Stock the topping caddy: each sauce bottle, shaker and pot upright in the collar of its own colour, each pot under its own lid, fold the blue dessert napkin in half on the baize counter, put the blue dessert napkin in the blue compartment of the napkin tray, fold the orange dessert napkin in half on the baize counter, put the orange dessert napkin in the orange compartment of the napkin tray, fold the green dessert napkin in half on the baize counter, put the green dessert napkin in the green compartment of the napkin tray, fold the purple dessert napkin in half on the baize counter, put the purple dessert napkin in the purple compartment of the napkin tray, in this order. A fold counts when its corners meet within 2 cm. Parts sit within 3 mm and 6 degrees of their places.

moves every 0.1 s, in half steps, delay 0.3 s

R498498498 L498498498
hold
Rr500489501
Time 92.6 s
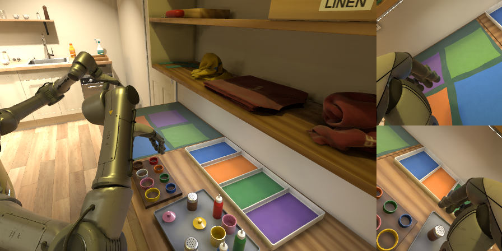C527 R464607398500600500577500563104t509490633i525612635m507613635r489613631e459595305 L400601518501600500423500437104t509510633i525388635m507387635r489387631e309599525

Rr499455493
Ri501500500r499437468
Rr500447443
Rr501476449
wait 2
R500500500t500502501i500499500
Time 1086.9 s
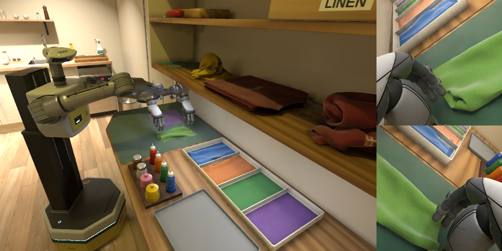C527 R453662554500600500552500414043t514521634i525580636m507581635r489544571e418576501 L500666581497600504449495586044t514479634i525419635m507419635r489457571e413637633

L498514498
L498510498
hold
hold
hold
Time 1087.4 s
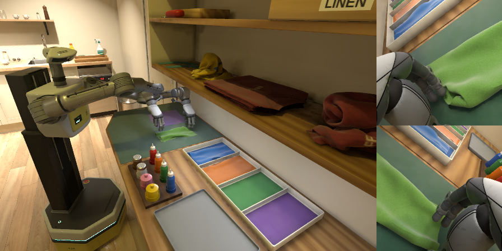C527 R453662554500600500552500414043t514521634i525580636m507581635r489544571e418576501 L501671581496600505448494585044t514479634i525419635m507419635r489457571e413639632

L492498503
L488498507502498500500
L487498511
L487498511
L485498511
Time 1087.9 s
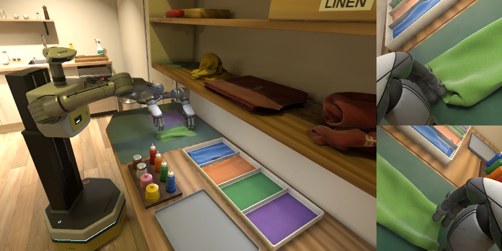C527 R453662554500600500552500414043t514521634i525580636m507581635r489544571e418576501 L500672581496600505448493585044t514479634i525419635m507419635r489457571e412639633

L485496509
L487498511
L489500513
L489500513
L489498511
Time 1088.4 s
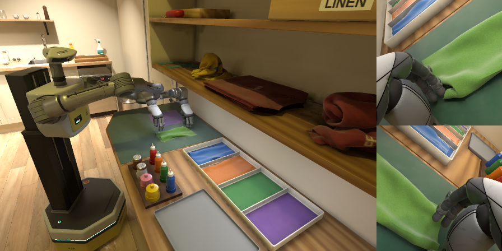C527 R453662554500600500552500414043t514521634i525580636m507581635r489544571e418576501 L497672585496600506447493585044t514479634i525419635m507419635r489457571e410640636

hold
L496498500
hold
hold
L502498494
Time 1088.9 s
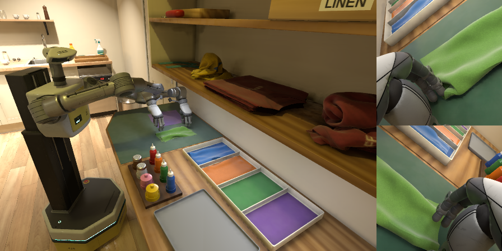C527 R453662554500600500552500414043t514521634i525580636m507581635r489544571e418576501 L495672587496600506447493585044t514479634i525419636m507419635r489457571e408641639

L507498490
L513496487
L515494487i501500500
L515488487
L511484485498500498500
L507476480496502496500
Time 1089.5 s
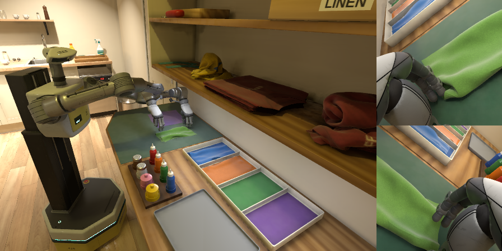C527 R453662554500600500552500414043t514521634i525580636m507581635r489544571e418576501 L498672585496600506448493585044t514479634i525420635m507419635r489457571e410640636

L500474474494500496500i499500500
L496476466494500494500
L492484462492500495500
L492490468494500496500
L495496478496500498500
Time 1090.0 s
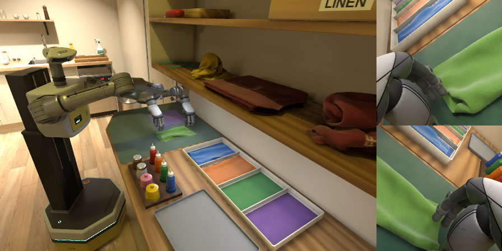C527 R453662554500600500552500414043t514521634i525580636m507581635r489544571e418576501 L500667579498600502448498585044t514479634i525420635m507419635r489457571e412639633

L497498486498500498500
hold
hold
hold
L498502496
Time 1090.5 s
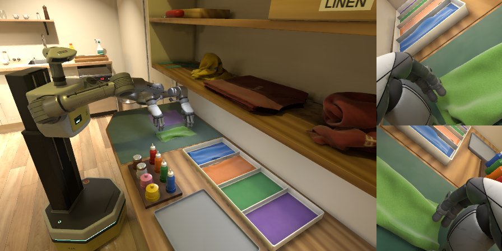C527 R453662554500600500552500414043t514521634i525580636m507581635r489544571e418576501 L499666574501600498448502585044t514479634i525420635m507419635r489457571e412640632

L498506494
L497512490
L499514488
L499518490
L498518494
L498514496
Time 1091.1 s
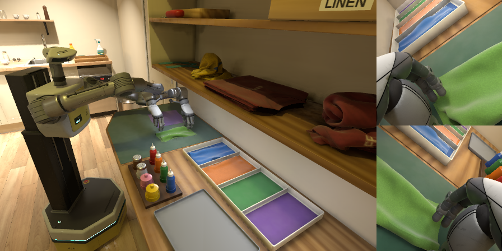C527 R453662554500600500552500414043t514521634i525580636m507581635r489544571e418576501 L500669573500600498448502585044t514479634i525420635m507419635r489457571e412642631

L498508498
L498504498
hold
hold
hold
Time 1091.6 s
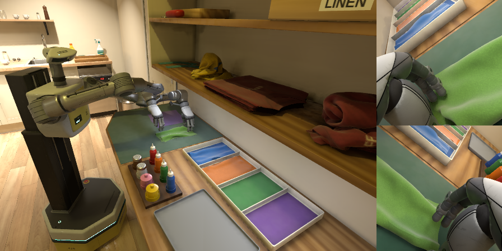C527 R453662554500600500552500414043t514521634i525580636m507581635r489544571e418576501 L500673572500600498448502585044t514479634i525420635m507419635r489457571e411643631

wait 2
L498502498
L498504498
L498506498
hold
L498506500500500502500i501499500
hold
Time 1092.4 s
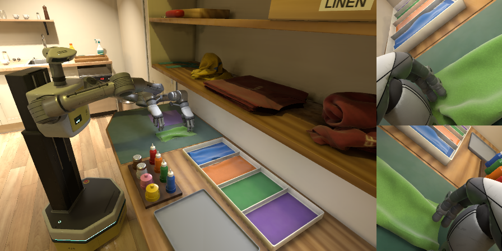C527 R453662554500600500552500414043t514521634i525580636m507581635r489544571e418576501 L500673572501600498448502585044t514479634i525420635m507419635r489457571e411644630

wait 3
L498506496t499504500i500495500m500496501
L501506492t499508500i500491500m501492501
L503506488t498513500i500486500m501486501
L503504488t497516499i500485500m501482500
L503504490t497519499m500479499
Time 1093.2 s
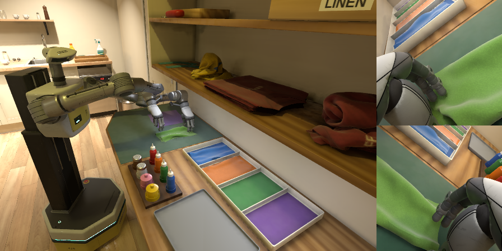C527 R453662554500600500552500414043t514521634i525580636m507581635r489544571e418577501 L500673572500600498448502585046t513480634i526418635m507419635r489457571e412643630

L505504490t497520498i500493500m500479499
L505504490t498516498m499482499
L505504490
L503502490t500501500i500501500m499496500
L501502492t501483502i499504500m500511501r500500499
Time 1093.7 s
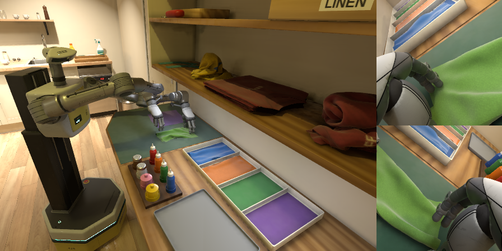C527 R453662554500600500552500414043t514521634i525580636m507581635r489544571e418577501 L502673569500600498448501585090t510503633i526400635m508394634r489457571e413643627

L500502494t502469502i499510500m500519501r500500497
Lt502459499i499515500m500523500
L498504498t502469498r500500497
Lt501481497i500510499m500512499r500500497
Lt500493498i500511498m500511499r500500497
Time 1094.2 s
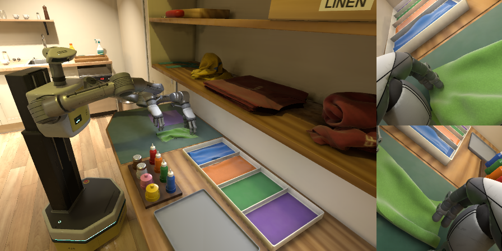C527 R453662554500600500552500414043t514521634i525580636m507581635r489544571e418576501 L502673568500600498448502585073t511494634i525407636m507401635r489457569e414642626

Lt499501500i500509499m500507500r500500497
Lt498504501i500507500r500499497
Lt498505502i500504501m500501501
Lt499504501r500498499
Lt499503501r500499501
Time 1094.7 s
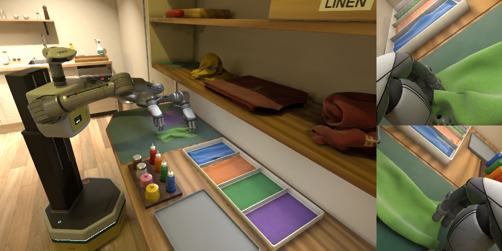C527 R453662554500600500552500414043t514521634i525580636m507581635r489544571e418576501 L503673567500600498448502585032t516469632i525421634m507420634r489456565e414642626

Li500504500r500500502
Lr500501503
Lr500501503
Lr500501503
hold
Lr500500502
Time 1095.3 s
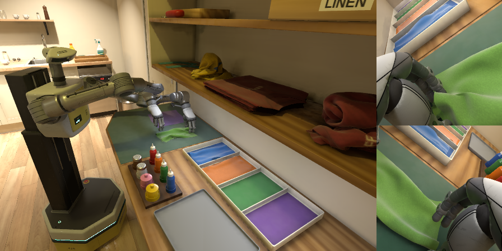C527 R453662554500600500552500414043t514521634i525580636m507581635r489544571e418576501 L503673567500600497448502585036t515473634i525422636m507421635r489456566e414642626

R500498494500498500500 L496500502t499502500i500503499
R503498490 L496492502t499503500i500501499m500501500r500500502
R507498482500496500500 L498482498i500499500r500500502
R510500473500494500500 L500470494t500502500i501497500r500500502
R512500467500494500500 L503470488
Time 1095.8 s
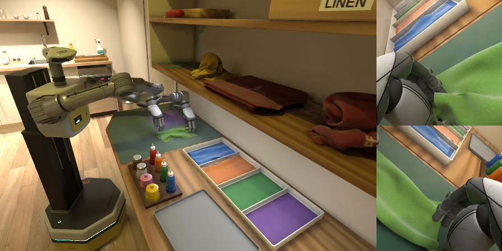C527 R454662553500600500553500415043t514521634i525580636m507581635r489544571e419576500 L502673568500600498448502585036t514475634i525425635m507421635r489456569e414642626

R514502465500496500500 L505476478i500499500
R516502463500496500500 L508486471
R516504463 L510490469502502498500
R516504465500498500500 L510490471
R512506469500498500500 L506492474
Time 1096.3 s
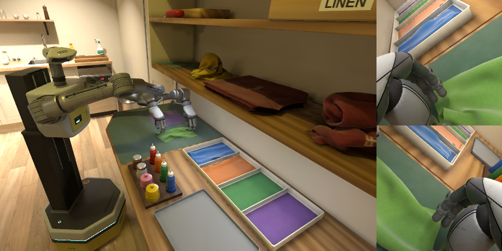C527 R458663546500600499556500417043t514521634i525580636m507581635r489544571e420575493 L504667564500600498448501585039t514477634i526421635m507422635r489456571e416639623

R508504475500498500500 L505494482
R505502482 L503494486
L501496492500502500500
R500498494
R498498498
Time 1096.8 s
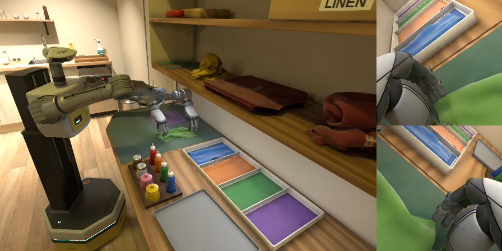C527 R461664539499600499558500418043t514521634i525580636m507581635r489544571e421575487 L507666559500600499449501586039t514477634i525421635m507422635r489456571e419637618

hold
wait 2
R498502498 L498502496
R500508498500498500500 L498508496
R502516498 L498514496
R502522498500498500500 L498518494498500500500
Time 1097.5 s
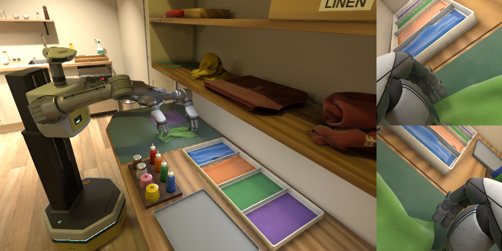C527 R461664538500600499558500418043t514521634i525580636m507581635r489544571e421575487 L507666558500600499449501586039t514477634i525421635m507422635r489456571e419636617

R502526498500498498500 L498520494
R500524498500498498500 L500518494498500498500
R500518498 L500512494
R500510498 L498508494
R500504498
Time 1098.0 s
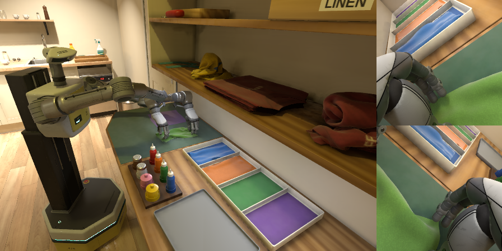C527 R462670538500600499559499419043t514521634i525580636m507581635r489544571e422579488 L507671557500600498449502586039t514477634i525421635m507422635r489456571e418639617

R498500498
hold
hold
Lt500501501
R498500498 L498500498
R498502498 L498504498
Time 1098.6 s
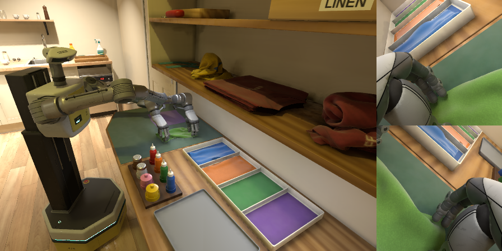C527 R463672538500600499559499420043t514521634i525580636m507581635r489544571e422580488 L507673557501600497449503586039t514477634i525421635m507422635r489456571e418640616

R498506498 L498506498
R498506498
R500506498 Lt500501500
R500506498
hold
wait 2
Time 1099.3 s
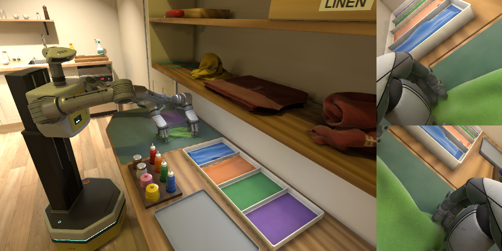C527 R462673538500600499559499420043t514521634i525580635m507580635r489544571e422581488 L507673557501600498449502586039t514477634i525421635m507422635r489456571e418640616

Lt500501500
R498504498i501501500
hold
Rm500501501
Ri500501500
Rt500501500i500498500m500499500 Lt500499500i500501500m500501500
Rt501505500i500495500m500495500 Lt501496500i500505500m500504500
Rt501508500i500491500m500492500 Lt501492500i500508500m500508500
Rt502511500i500489500m500489500 Lt502489500i500510500m500510500
Rt502511500i499489500m500489500 Lt502489500i500505500m500504500
Rt501508500i499495500m500495500 Lt501496500i500505500m500504500
Rt500502500m500499500 Lt501496500m500503500
Rt501515496i499492497m500493497r500500499 Lt500499500i500501500m500500501
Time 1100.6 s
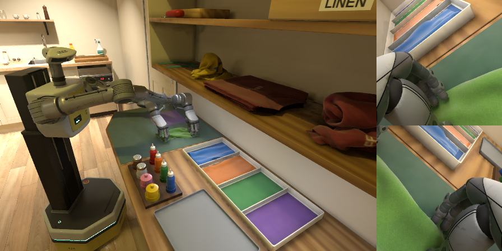C527 R462673538500600499560500420029t514526634i526571636m507571635r489544571e422581488 L507673557501600498449502586024t515471634i525431635m507431635r489456571e418640616

Rt503528490i498486495m499487494r500500497 Lt501489498i500504499m500503499r500500499
Rt504535486i498483494m499484493 Lt500498500i500501500m500501500r500501500
Rt502522490r500500497 Lt500496499i500501500
R498500498t501516493i499491497m500492497r500500497 Lt501490497i499504499m500504499r500500499
R498502498t500513495i499492498m500493498r500500497 Lt502483495i499508498m500508497r500500497
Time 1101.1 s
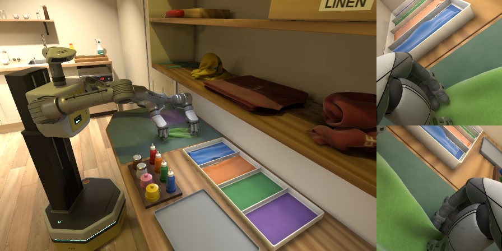C527 R462673538500600499559500420000t518544630i524559633m506560632r489544569e422581488 L507673557501600498449502586015t516466634i525435635m507434635r489456571e418640616

R498504498t500509497i499494498m500495499r500500497 L498504498t501485496r500500497
Rt499505499i499496499m499496500r500501497 Lt500493498i500503499m500504499r500500497
Rt499502500i499497500m500498500r500501497 L498504500t499498500i500501500m500502500r500500497
Rt499499501i500498500m500499500r500501497 L498506500t499500500m500501500r500500497
Rt499498502i500499501m500500501r500501498 Lt499502501i500500501r500500497
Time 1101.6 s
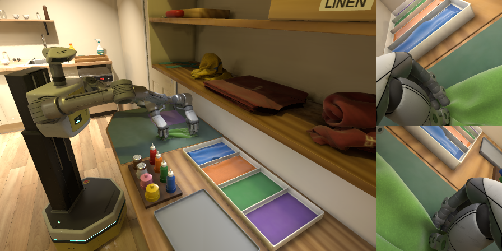C527 R463673538500600499559499420000t518544631i525559634m507559633r489544565e422581488 L507673556501600497449503586001t518456632i525440634m507438634r489457568e418640616

Rt499497501r500501500 Lr500499498
R498504500t499497501m500501501r500500502 Lt499503501m500500501r500498499
Rm500500501r500499503 Li500499500r500499501
Rt499497501i501501500r500499504 Lr500500503
Rr500499504 Lt499503501m500499501r500501503
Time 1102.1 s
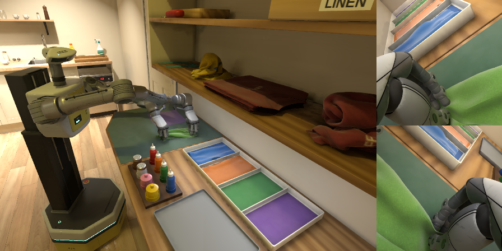C527 R463673538501600499559499420001t517541633i525558635m506559634r489546562e422581488 L507673556501600497449503586003t517458633i525440635m507439634r489456564e418640616

Rm500501500 Lr500501503
Rt499497501r500500503
Rm500501501r500500502 Lr500500502
R498504500
hold
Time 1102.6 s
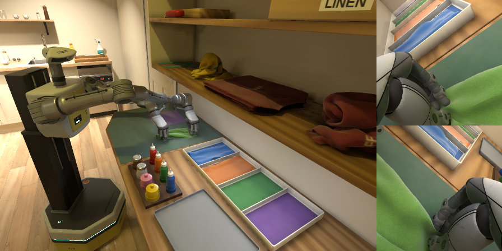C527 R463673538500600499559499420001t517541633i525558635m506559634r489544568e422581488 L507673556501600497449503586004t517459633i525439635m507438635r489456568e418640616

Rt499496501r500500501 Lr500500501
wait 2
Rt500501500i500499500m500499500 Lt500499500i500501500m500501500
Rt500506498i499496499m500497498r500500498 Lt500494498i500504499m500504498r500500498
Rt501512496i498493498m500494497r500500497 L496506500t501488496i499507498m500506497r500500497
Rt501513496m500494497 Lt501487496m499507497r500500497
R496502500t501512496r500500497 Lt501488496r500500497
Rt501512496m499494498r500500497 Lt501488496i499506498r500500497
Rt501512495i499492497 L496504500t501488496i499507498r500499497
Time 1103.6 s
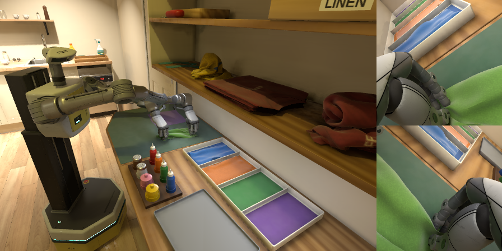C527 R463673538500600499559499420000t517542633i525557635m507558634r489544567e422581488 L507673556501600497449503586001t517457633i525440635m507440634r489456567e418640616

Rt501512495m499493497r500501497 Lt501488496m500506498r500499497
R498500498t501513496r500501497 L498504502t501489496r500499497
Rt501513496 L498502502t501489496i498508497
R498498500t501513495r500501498 Lt501488496m500506497r500499498
Rt501513495 Lt501488496
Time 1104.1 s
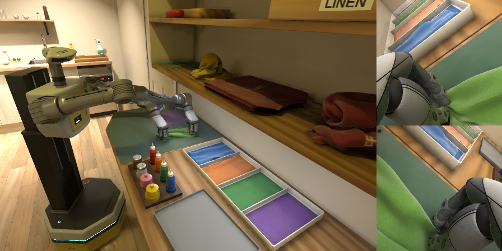C527 R463673538500600499559499420000t517542633i526557635m506557634r489545562e422581488 L507673556501600497449503586000t518456633i526440635m506441634r489455562e418640616

Rt501513495r499501499 Lt501488495r500499499
Rt501513495 Lt501488495
Rt501513495 Lt501488495m499506497
R498496498t501513495 L498500500t501488496
R498490498t501513495 L496494502t501488496
R498482498t501513495 L494486504t501488496
R498476498t501513495 L494480506t501488496
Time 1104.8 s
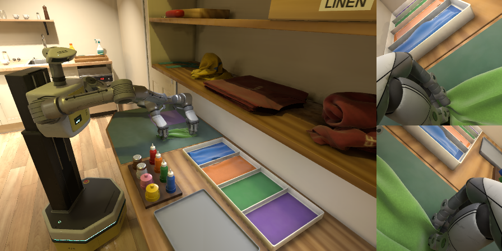C527 R462673538500600499559499420000t517542633i526557635m506557634r488546560e422581488 L507673557501600497449503586000t518456633i525440635m506441634r489454560e418640616

R498474500t501513495 L492474506t501488496
R496474500t501513495 L493472508t501488496i499509497
R496476500t501513495 L493474508t501488495
R496480500t501513495 L493478508t501488495m500507497
R496484498t501513495 L494482504t501488495
